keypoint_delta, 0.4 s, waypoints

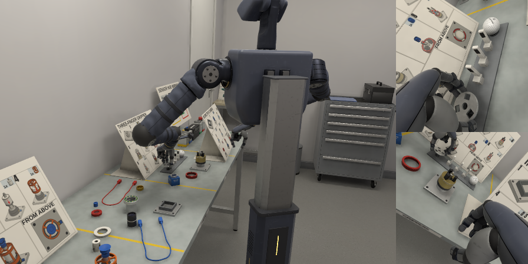R 230 507 1602, 0 100 1, -95 0 30, 16, tips 15 25 124, 15 69 126, 7 43 74, -10 40 66, -21 39 60. L -143 593 1527, 0 100 0, 47 0 -88, 49, tips 15 -14 124, 24 -78 125, 6 -78 125, -10 -40 63, -21 -39 57. Base. Camera 632, 1 26 96, 100 -2 0

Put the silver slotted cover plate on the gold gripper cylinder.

R500500500t500501500i500499499m500500500r500500500l501500499 L500482500493501514507501487t500488499i499507500m500508499r500500496l500500497 B500500500
